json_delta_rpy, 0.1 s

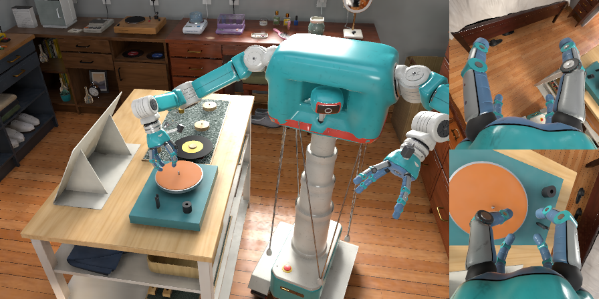R 469 -435 166, 13 39 -91, 97 -26 2, 53, tips 0 -33 123, 33 0 123, 0 33 123, -33 0 123. L 594 259 374, 71 -35 -61, 25 -68 69, 126, tips 0 73 123, 73 0 123, 0 -73 123, -73 0 123. Base. Camera 1376 269 1026, -72 -38 -58, -45 89 -3

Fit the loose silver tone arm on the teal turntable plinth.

{"right": {"position": {"x": -19.1, "y": -18.4, "z": -2.3}, "rotation": {"roll": -2.7, "pitch": -1.4, "yaw": 5.9}}, "left": {"position": {"x": -0.4, "y": 0.0, "z": 0.2}}, "base": {"forward": -0.5, "left": -0.1, "turn_left": 0.1}}
